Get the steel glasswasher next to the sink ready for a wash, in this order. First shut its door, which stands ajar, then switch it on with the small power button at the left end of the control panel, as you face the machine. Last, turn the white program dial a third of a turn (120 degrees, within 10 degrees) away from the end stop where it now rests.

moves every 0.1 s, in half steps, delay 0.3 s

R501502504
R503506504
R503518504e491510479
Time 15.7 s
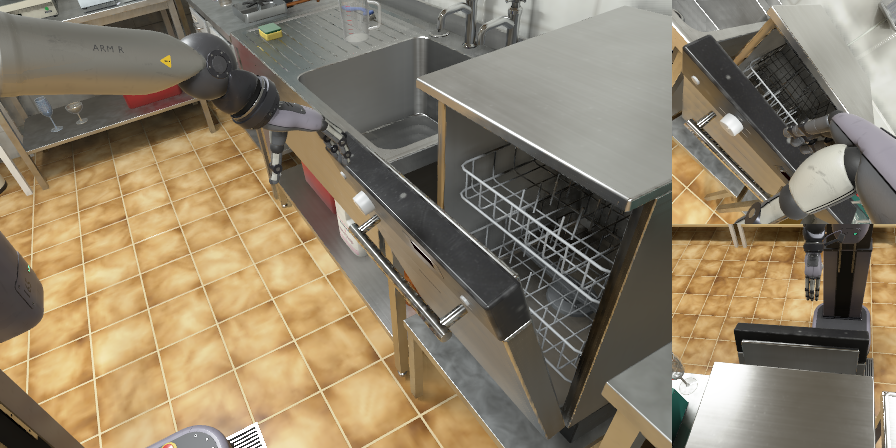C540 R480593389500600500589500545081t513490603i518589604m503590605r489590602e407528335

R503536504e493528479
R503552504e493542481
R503564504e494548483
R503564504e492548483
R503560504e491548481
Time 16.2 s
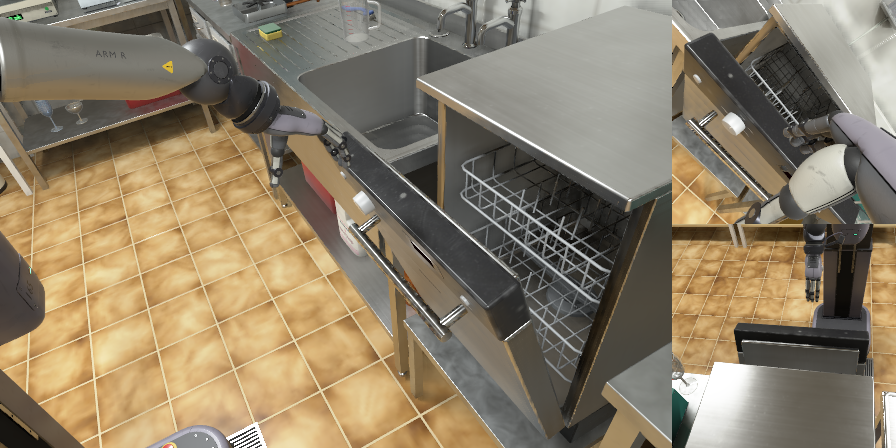C540 R480596389500600500589500545081t513490603i518589604m503590605r489590602e407530335

R503556504e491548481
R502554502e491548479
R502554502e491548479
R503552504e491548479
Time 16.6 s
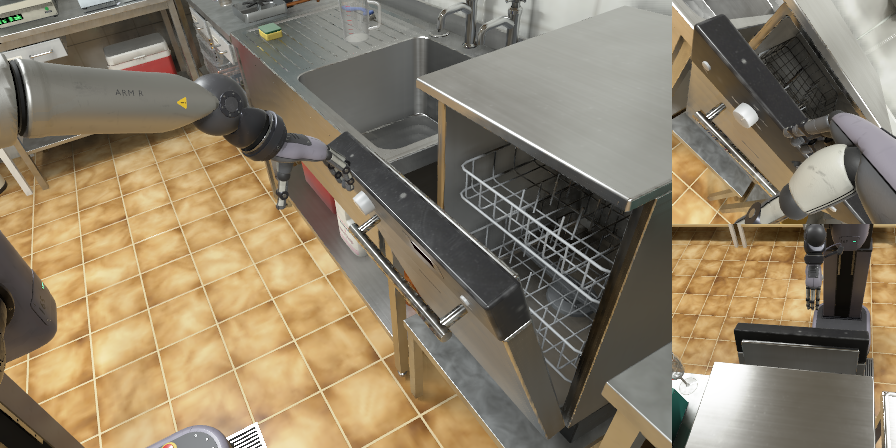C540 R480605389500600500589500545081t513490603i518589604m503590605r489590602e407538335

R503552504e491548481
R503546504e491548479
R503534504e491540477
hold
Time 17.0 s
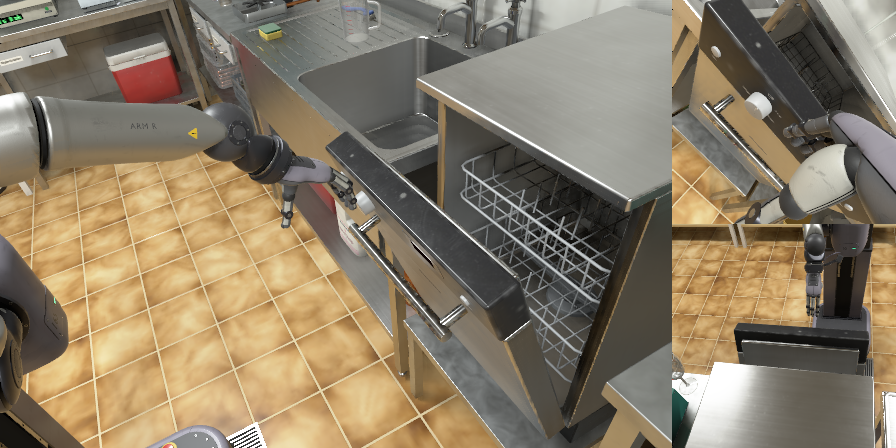C540 R480615389500600500589500545081t513490603i518589604m503590605r489590602e407547335

hold
hold
hold
hold
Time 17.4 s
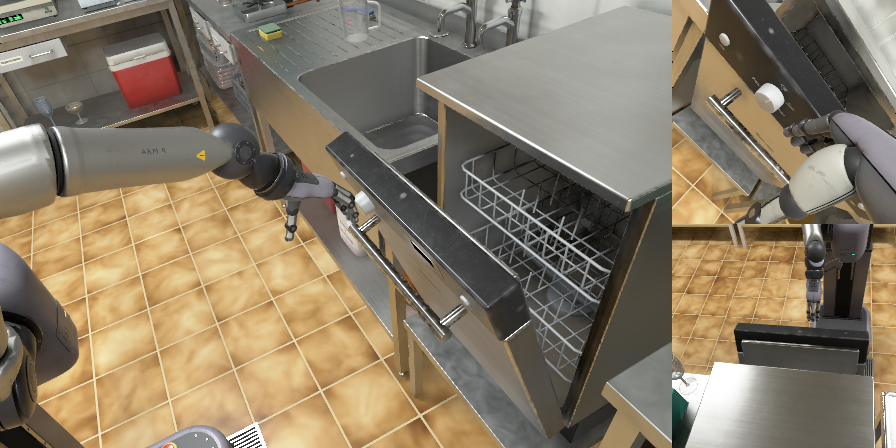C540 R481621389500600500589500545081t513490603i518589604m503590605r489590602e407555334

Re481492497
Re473490508
Re468490517
R502506502502500498500t500507501i500493501m500492500r500493500
R502514498503500492500t500512501i500488501m500488500r500488500
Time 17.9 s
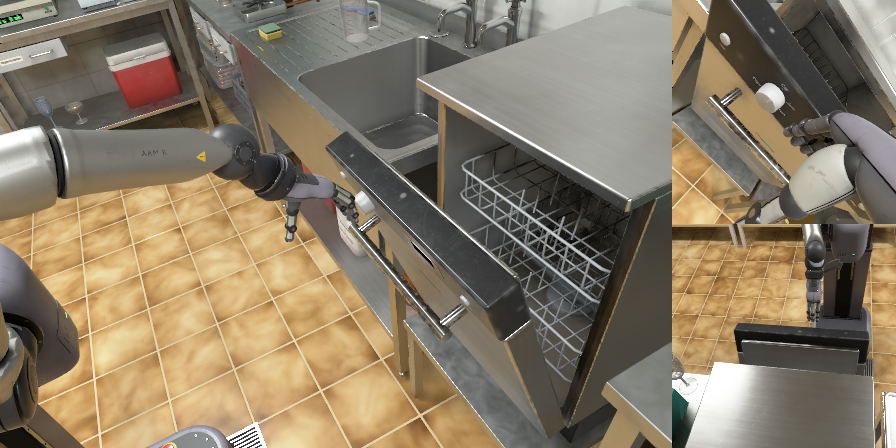C540 R481621389500600500589500545081t513490603i518589604m503590605r489590602e407555335

R501522492506500487500t500512501i500487501m500488500r500488500
R501528490509500481500t500509500
R503532490511500476500t500510500i500495500r500494500
R504538487512500474500t500502500i500500499m500498500r500498500
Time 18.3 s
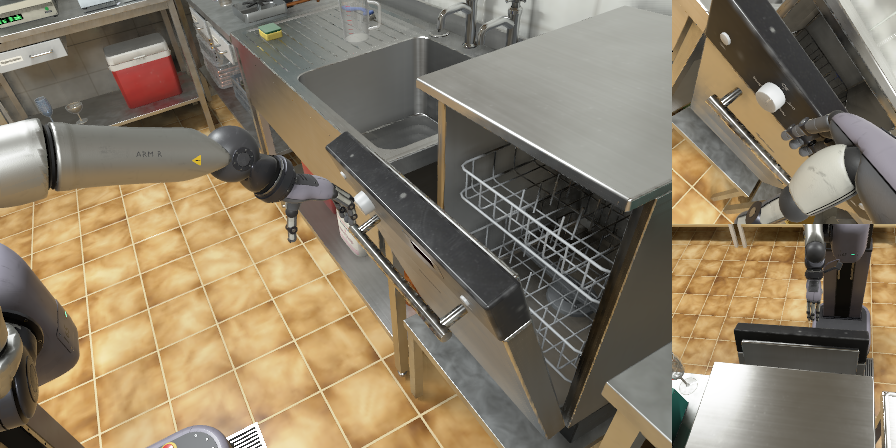C540 R481621389501600501589498545073t513496605i518581606m503583605r490583602e403554339

R506540487514500470500t500505500i500499500m500498500r500496500
R508544487516500468500t501520497i500490499m500493499r500498500
R510544486517500465500t500502500i500498500m500499500
R512546488517502463500t500494500m500499500e503510534
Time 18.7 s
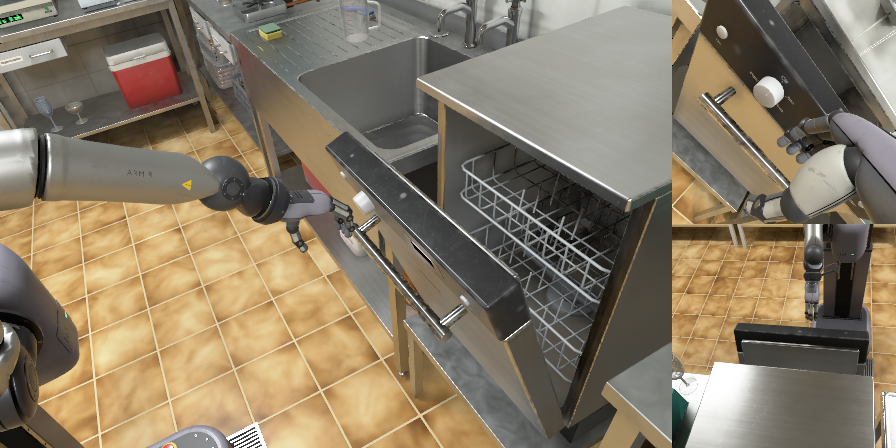C540 R481626387514599507588485544055t513507605i518573605m503576605r490574602e400553340

R514546488519502461500e515516538
R517548490519500461500m500499500e533522536
R517546492518500459500t500498500e551528529
R520544495518500459500e568534521
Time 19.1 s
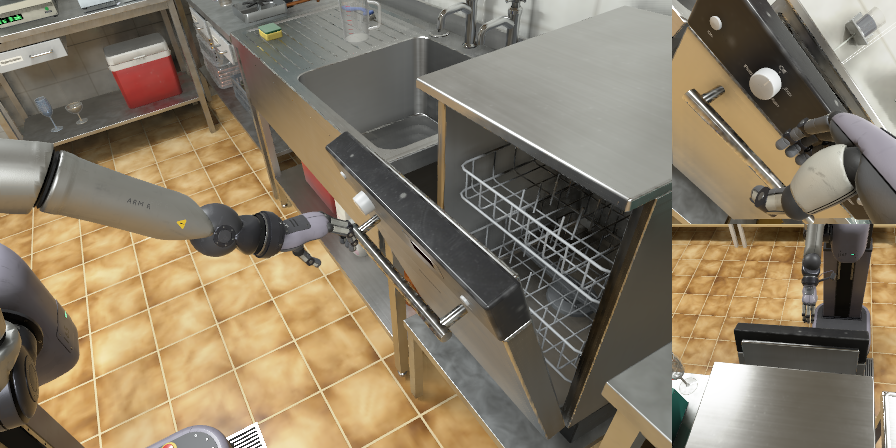C540 R483633385533593516583464542047t513512604i518570605m503572605r490573602e398555347

R522542497520500459500e582540507
R524538499520500459500e591548499
R526536500519502461500e589556502
R527534504519502461500
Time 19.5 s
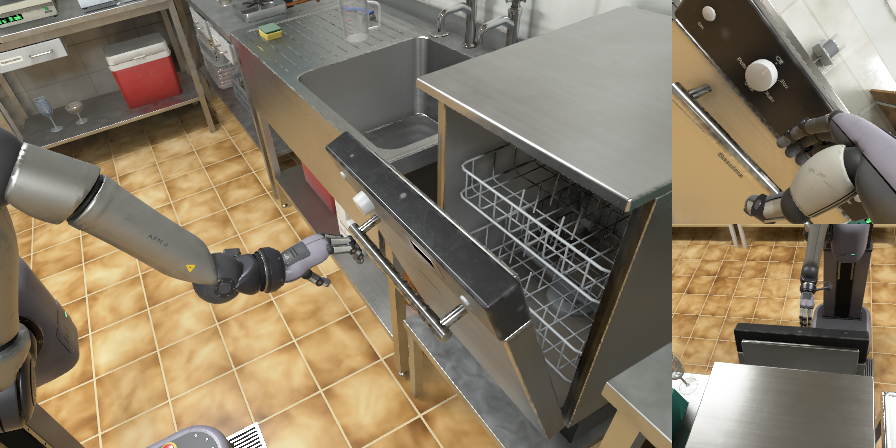C540 R486640383553581526572441537052t513507604i518572605m503572605r490573602e405560355

R527532506517500463500
R527530508515500466500
R527526508516500468500
R525524509514500472500
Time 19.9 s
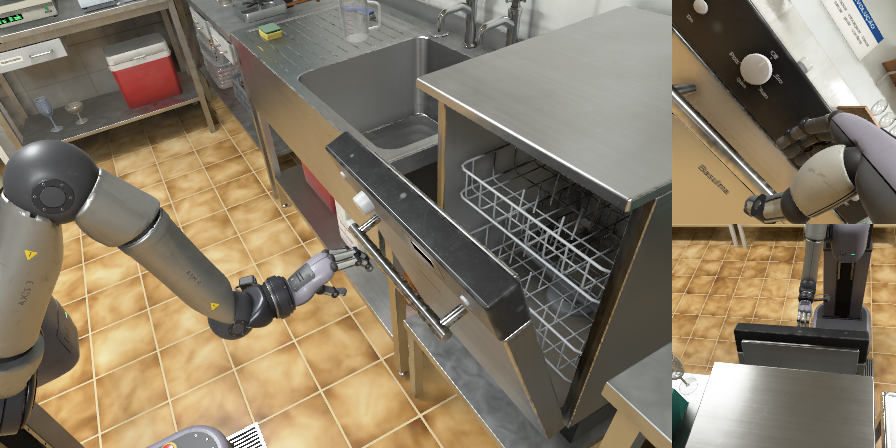C540 R490645383569564534557423529052t513507604i518572605m503572605r490573602e420569357

R523522509512500474500
R521518509511500478500
R515516508508500483500
R509510507
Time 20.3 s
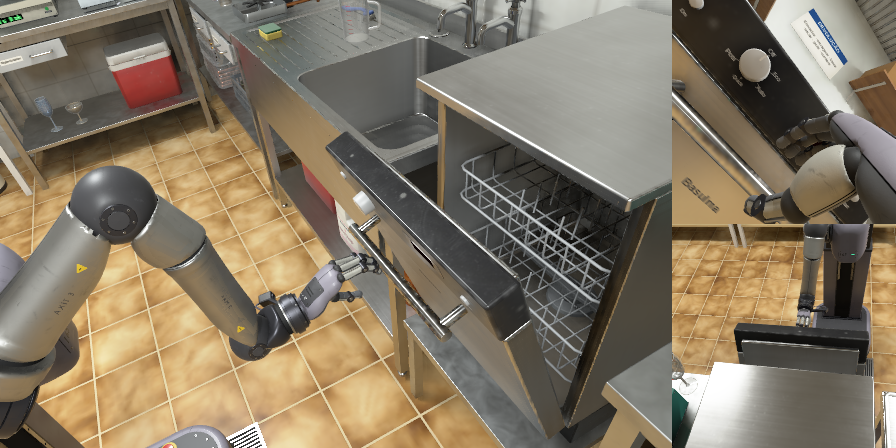C540 R495648384580546539541411521052t513507604i518572605m503572605r490573602e430581360

hold
hold
hold
hold
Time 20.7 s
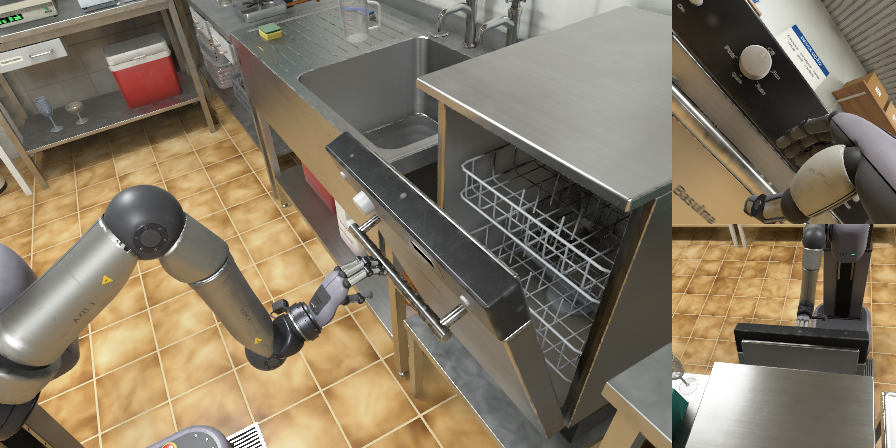C540 R498650385584535541531406516052t513507604i518572605m503572605r490573602e434588361

hold
R503504506
R503506506
R503506506
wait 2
R509506507t500502500i500498500m500498500r500498500
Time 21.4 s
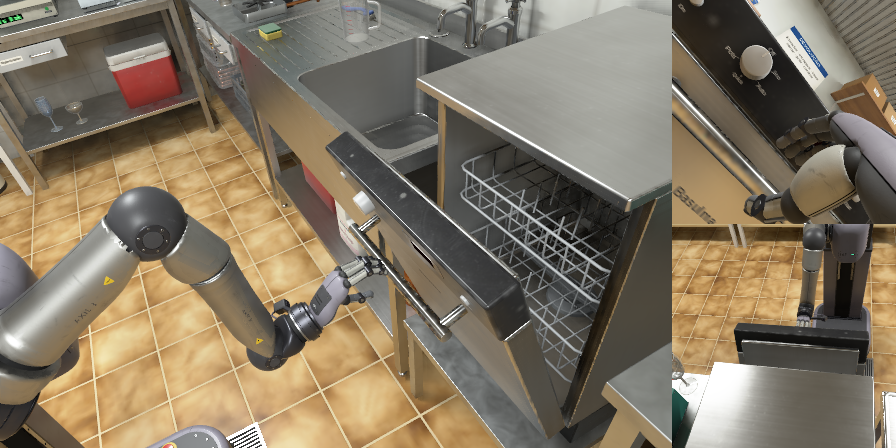C540 R498651385584535541531406516052t513507604i518572605m503572605r490573602e434589361

R518508512t500504500m500499500r500495500
R529514516t501518498i500490499m500495499r500495500
R535516517t500503500i500498500m500499500
R537520519t501517497i500489499m500493499
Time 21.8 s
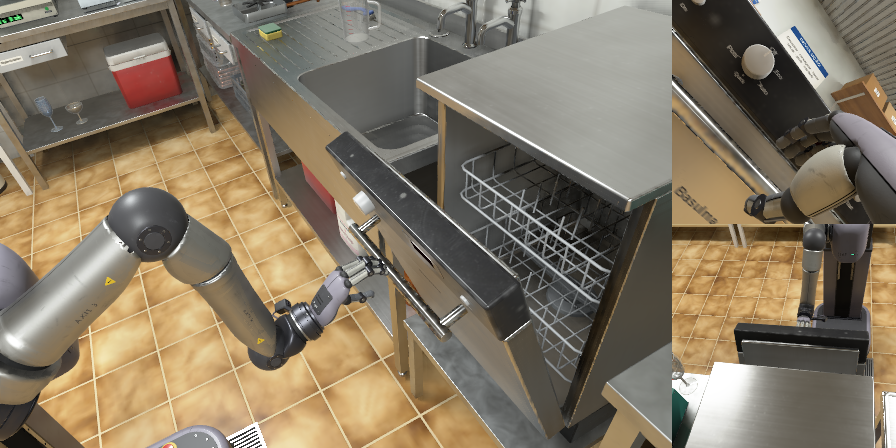C540 R498651385584535541531406516052t513507604i518571605m503571605r490572602e435589361

R537518521t499495501i500501501m500498501
R533518520i500502500
R527516516
Ri500502500m500501500
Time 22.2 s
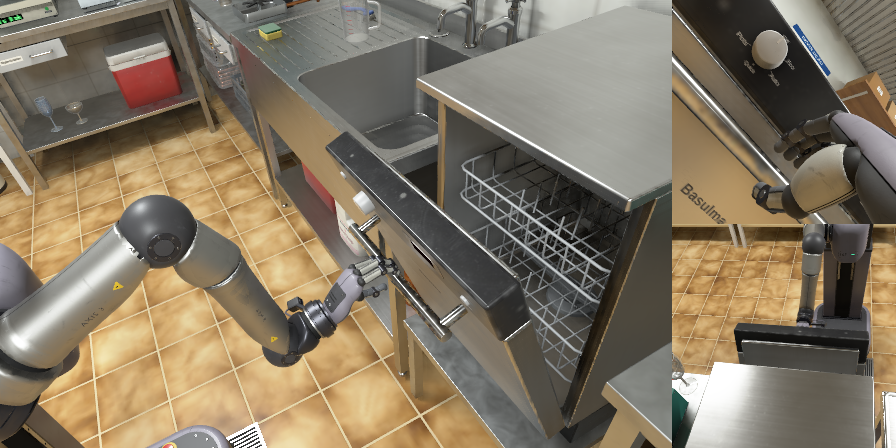C540 R504653388584535541531406516030t513521603i518562605m503566605r490567602e436593362

R509506507
hold
Rt501505500i500496500m500495500r500496500
Rt501513500i500488500m500488500r500488500
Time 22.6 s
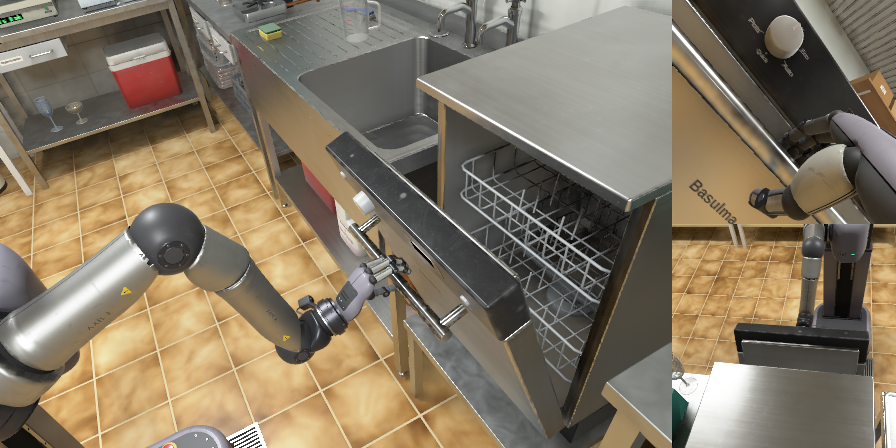C540 R508655390584535541531406516041t512513605i518566605m503566606r490567602e438596362

Ri500488500m500488500r500488500
Rt500506498i500497499m500498499r500493500
Rt501518494i500490497m500495498r500496500
Rt503530487i499483494m500491497r500495498
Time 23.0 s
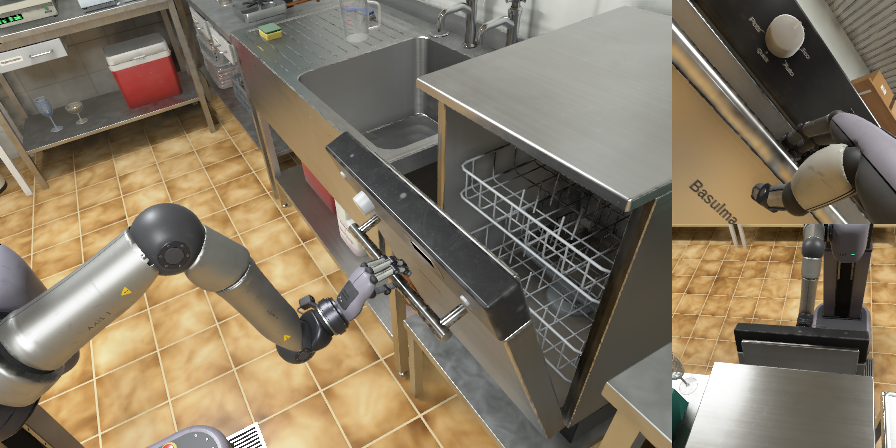C540 R508655390584535541531406516026t513520605i518559606m503559606r490560602e438596362

Rt505535481i499478492m500487496r500493498
Ri499480492r501493498
Rt503524486i499483493
Rt501516492i499488496m501498499r500497499
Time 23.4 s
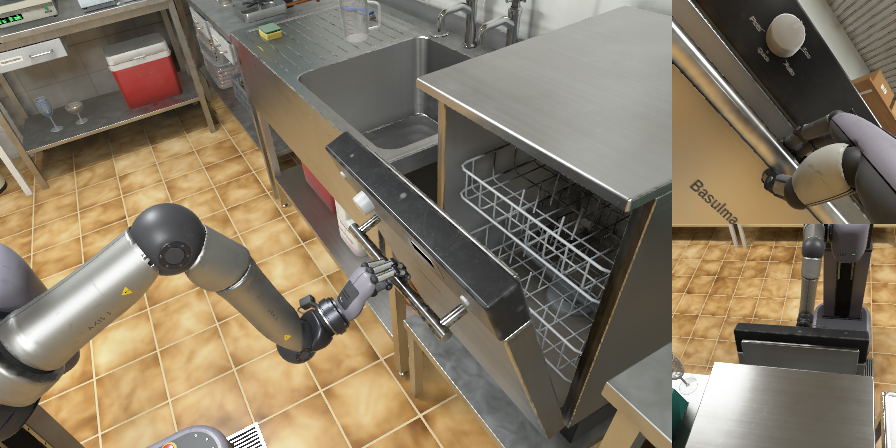C540 R509655391584535541531406516006t513533602i517552604m503552604r489555602e438596362

Rt501509497i500492498m501500501r500498500
R494496499t500504499i500495499m500502501r500499500
Rt500501500i500497499m500502501
Rt500499500i500498499m500502500
Rt500498500i500499499m500502500
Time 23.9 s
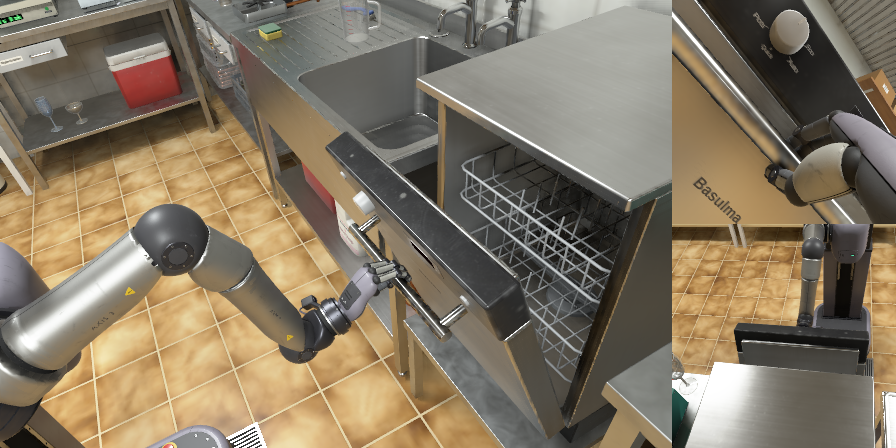C540 R509656391584535541531407517001t513536602i517550604m504549604r490552602e438597362

R498498502t499497500i500500501r500499500
R505496503500500502500t499497501m500502501
R511492507499500504500t500499500i500499500m500500501r500499500
R520488511497500505500i500500499r500498499
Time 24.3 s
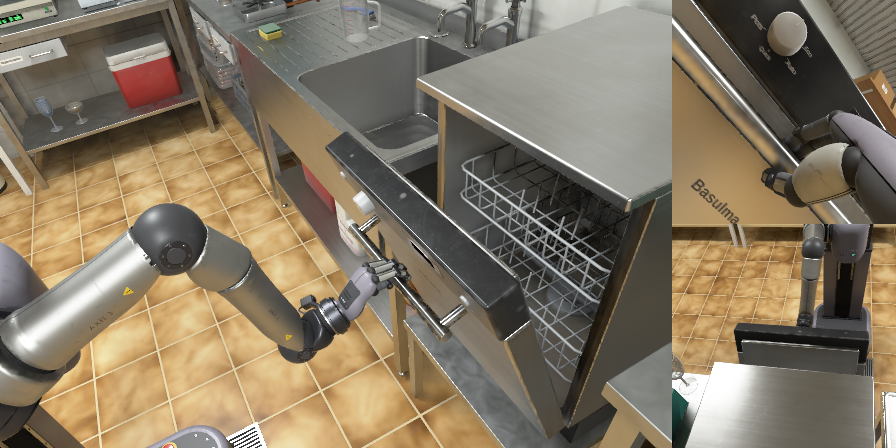C540 R509655391584535541531406516007t513532603i518552604m504552605r490553602e438596362

R524486515497500506500m500499500
R529484516495500507500t500498501i500501501r500501500
R531482518495500509500i500501501
R524484515t500503500
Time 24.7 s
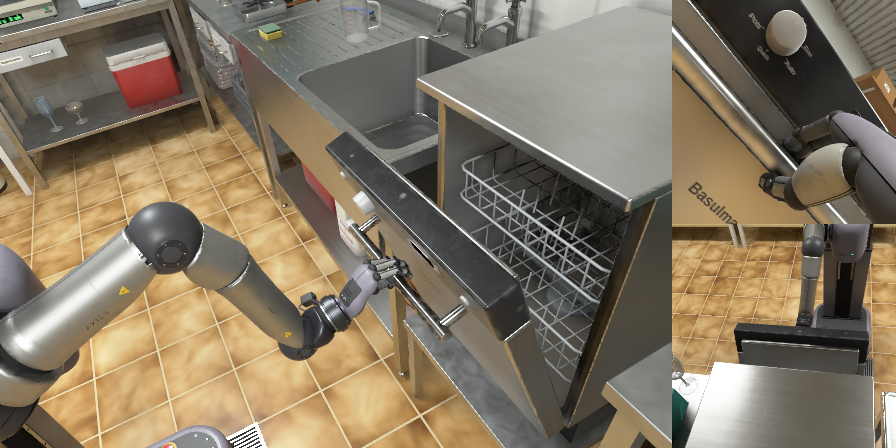C540 R510654391584537541533407517012t513527604i518551605m504553606r490552602e437595362

Rt500508499
R496506503500500500500t501512499
Rt501513499
Rt501514498
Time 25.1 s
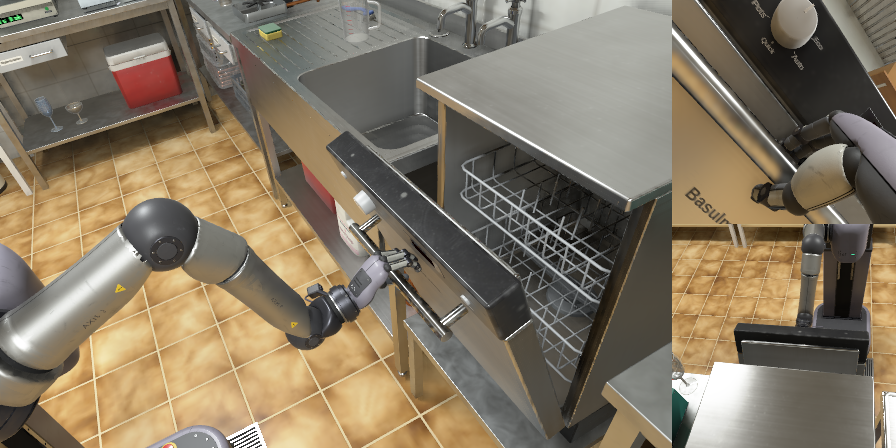C540 R514653393582542540537409519023t512517606i518553606m504552605r490552602e437593361

R498502502t501511498
Rt501510498
R501498504t501509498
R507494505498500502500
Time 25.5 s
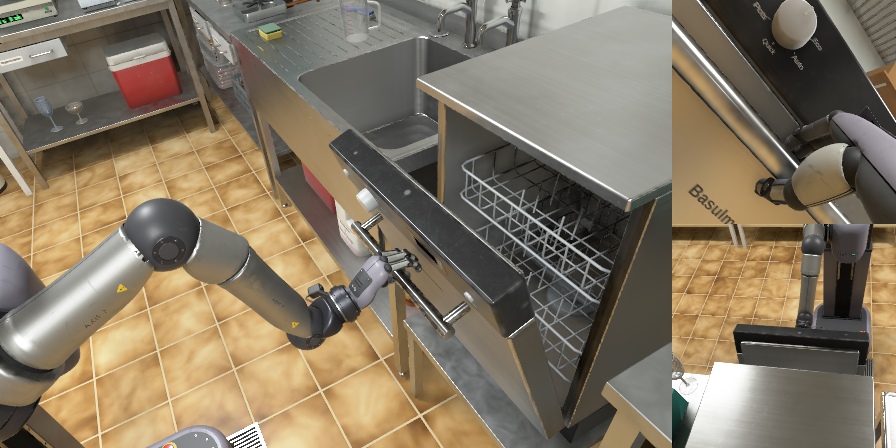C540 R514653393582541540537409519016t512524605i518553606m504552605r490553602e437594361

R513490508
R520486511497500505500
R526482514497500506500t502510497
R531480518495500509500
R535478519495500511500t501511497
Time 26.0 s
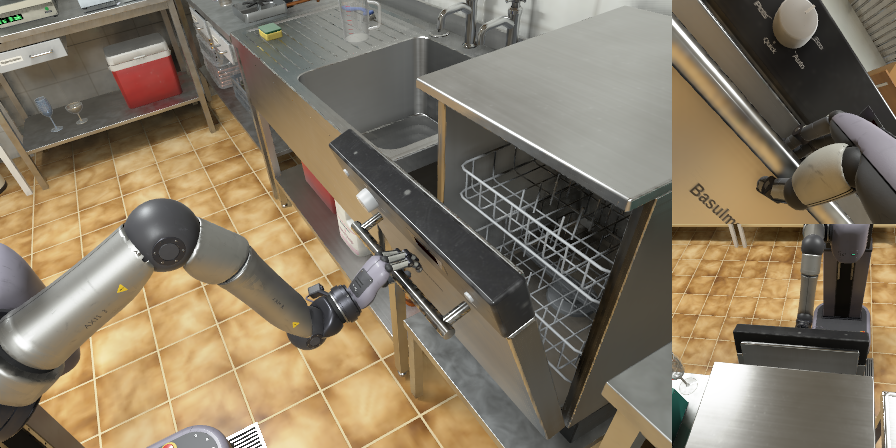C540 R514653393582542540537409519016t512524605i518553606m504552605r490553602e437594361

R537476521493500511500
R541474520493500511500t501511498
R544474522493500511500t501512498
R544472524493502511500
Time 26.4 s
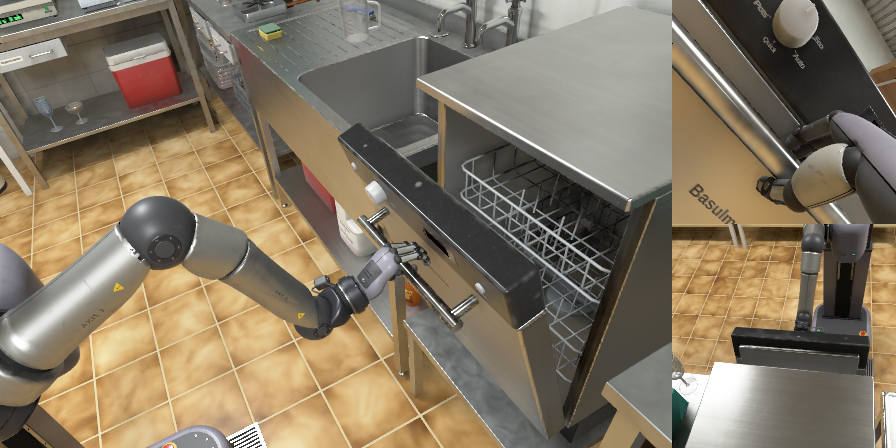C540 R518651395580546539541411521016t513525604i518553606m504552605r490553602e436592361

R546472524493502511500
R546472524493500511500
R545474522493500511500t501513497
R544474522495500511500
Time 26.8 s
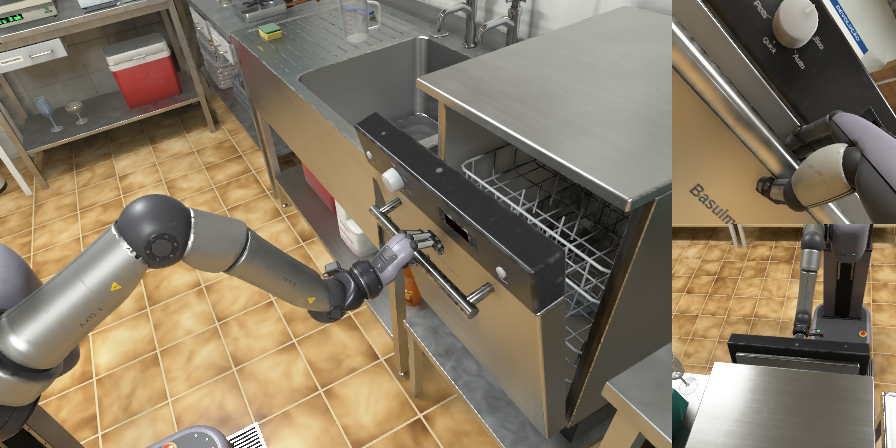C540 R524648398577552537547415524016t513524605i518553606m504552605r490553602e436591361

R541476520495500511500t501514497
R539476521495500509500
R535476519495500509500t501514496
R531478518495500507500t501514496
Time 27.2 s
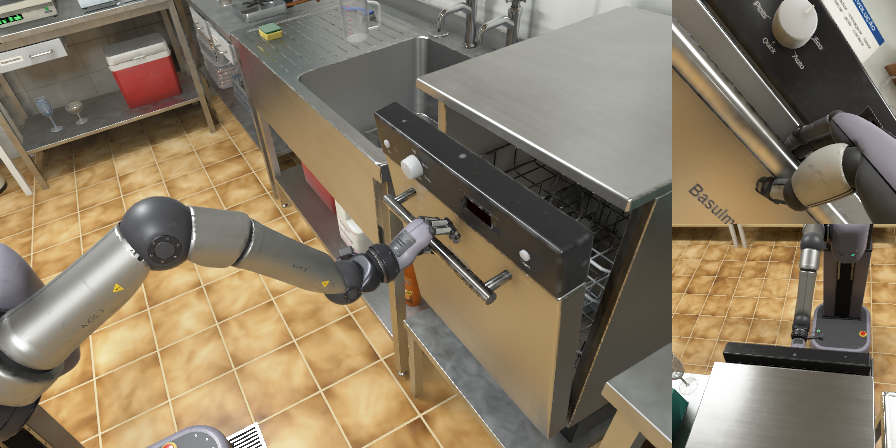C540 R531646402573558536552419526016t513524605i518553606m504552605r490553602e437592360

R527478516497500506500t501515496
R522480513497500505500
hold
R509482507498502502500
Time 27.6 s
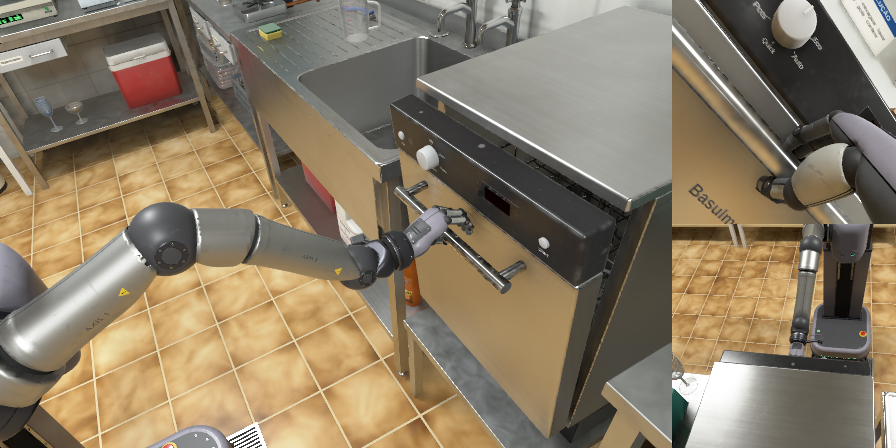C540 R537644404570563534556422529015t513525605i518553606m504552605r490553602e438595360

hold
R501486504
hold
hold
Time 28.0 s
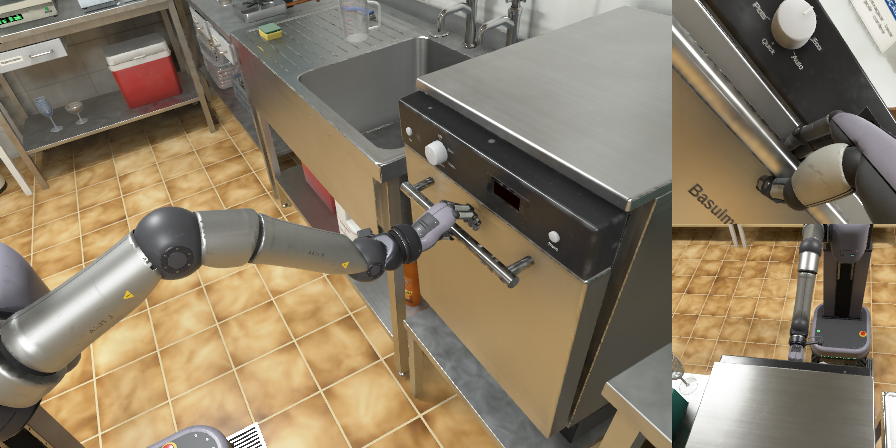C540 R539644405569564533557424529015t513525605i518553606m504552605r490553602e439596360

Ri500496499
R498504502498500502500t500510497i500495499m500495498r500494498
R503504504t500509496i500494498m500495497
R505502503499500504500t500509497i500493498m500494497r501493497
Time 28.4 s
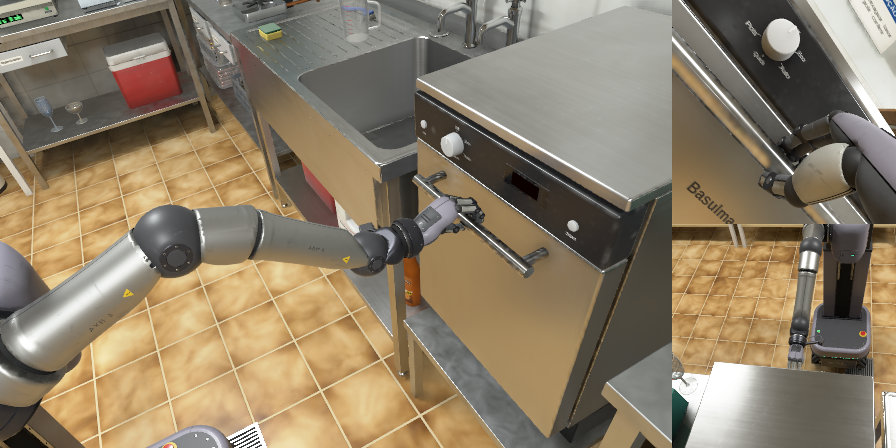C540 R540641406569564533557423529015t513529604i518557606m503556607r489557604e438596360

R507502505t500509497
R509502505499500504500t500509497i499494498m500495498r501494498
R511504507m500495498r500494498
R511504509496500503500
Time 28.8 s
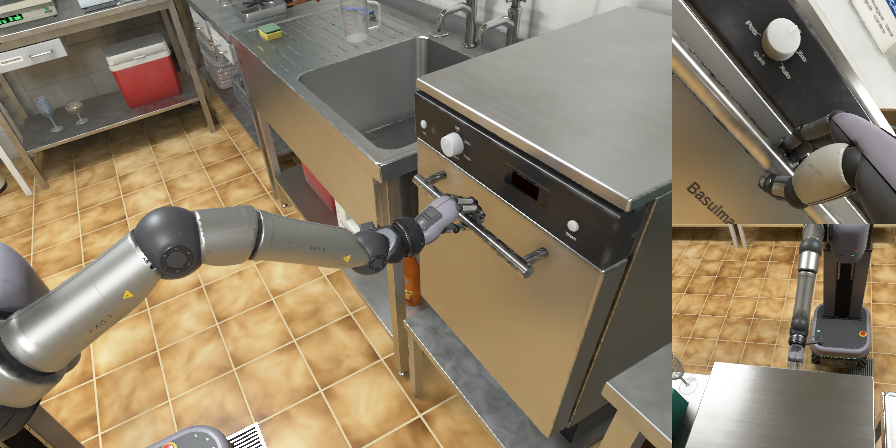C540 R541641406568565533558424529014t513528604i518555606m503555606r489555603e439596360

R513502508497500505500t501510497
R513502508i500498500
R516500510m500501500r500498500
R516498510498502502500i500503501m500503501
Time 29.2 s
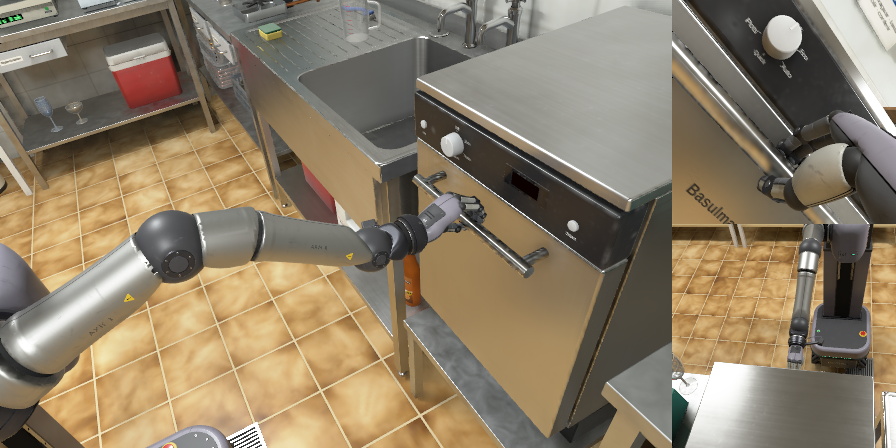C540 R542641407567566533559425530013t512526604i517551604m503551604r489552601e439598360

R516496510m500503502r500503501
R516496510498500502500t501511497
R516496510498500502500r500503501
R518494510t501513497r500502501
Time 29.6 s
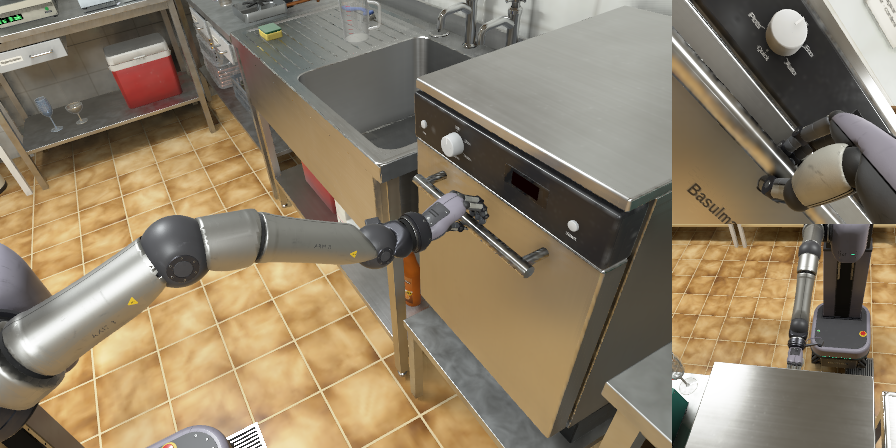C540 R543641407566568532561427531012t513526604i517550604m503551604r489549601e440600360

R518494512498500502500t501514497
R520492511498500502500t501515497
R522494513t501517496
R522492513498500502500t501519496
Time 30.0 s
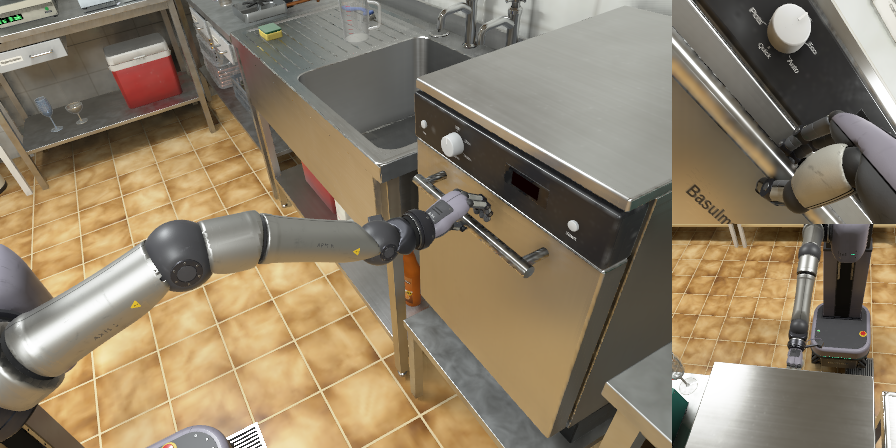C540 R544641408565569531562428531016t513523604i517552605m503552606r489552602e441602360

R505506507500500500500t501521495
Rt501523495
Rt501524495
Rt502520495
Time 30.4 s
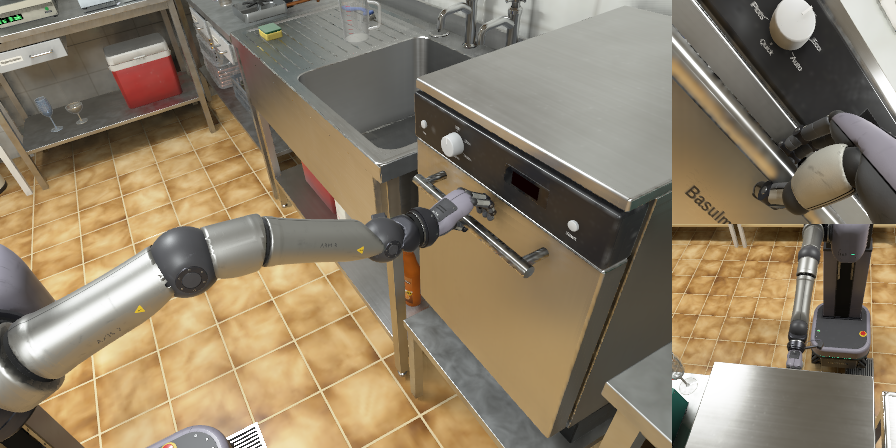C540 R546642409564571531563429532021t513519605i517552605m503552606r489553602e442605360

Rt502518495
hold
Rt502515495i501502500m500501499r500501500
R507494507t501506498i501510501m500510500r500509500
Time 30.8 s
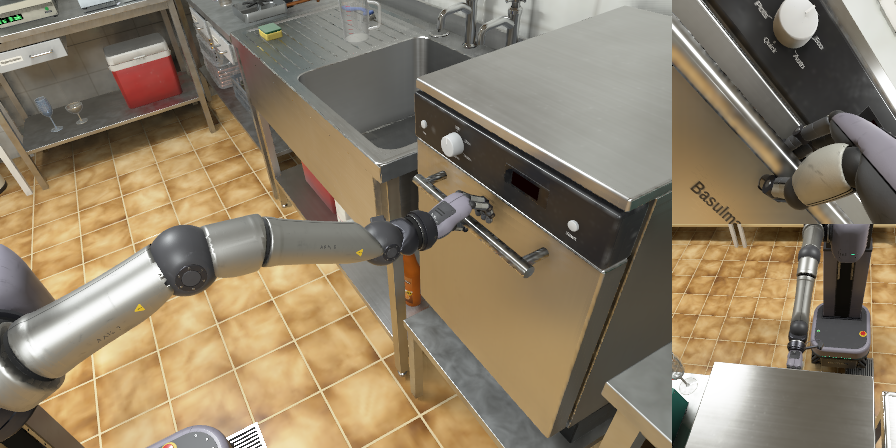C540 R545643408564570531563429532012t512527604i517552605m503552606r489553602e441604360

R503494506t501502498i500511500m500511500r500510500
R501494504t501500499r500509500
R496498503t501500499i500504500r500504500
R494498501t501499499
R494498501t501498500
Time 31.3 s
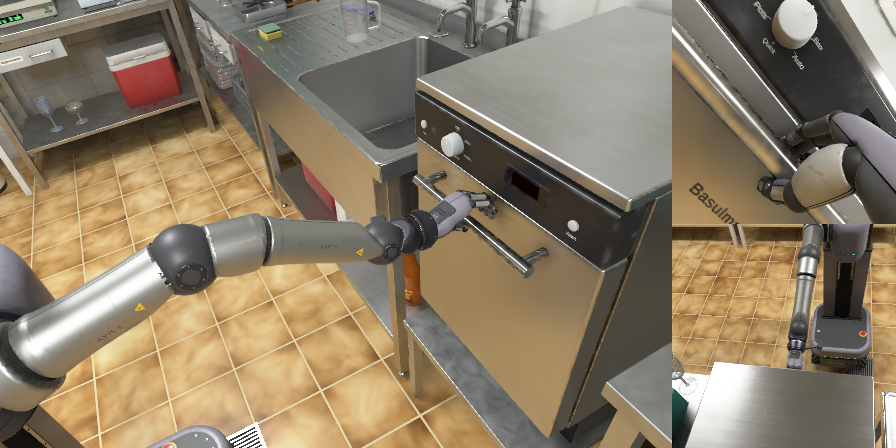C540 R545642409564570531562429532024t512525604i518561605m503562605r489562602e441604360

R496500501t501497500
R498500498t500496501
R494494497t500496501
R489488495t499496501
